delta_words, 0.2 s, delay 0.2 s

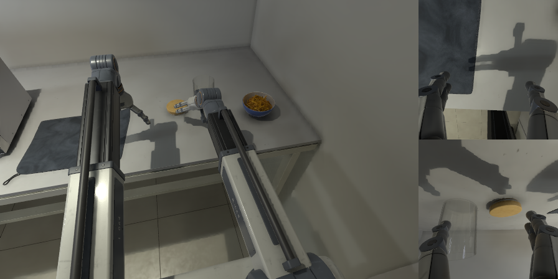R -72 586 734, -30 66 68, -92 0 -40, 126, tips 0 -76 145, 12 74 146, -12 74 147. L -317 569 592, 0 100 0, 98 0 21, 126, tips 0 75 145, 12 -74 147, -12 -74 147. Camera 666, 0 74 67, 100 0 0

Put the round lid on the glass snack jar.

R left 45 down 4 near 2 tipnear 6 cw 1 tipright 2 close 1t500504501i500497500m500498501 L right 0 tipaway 0
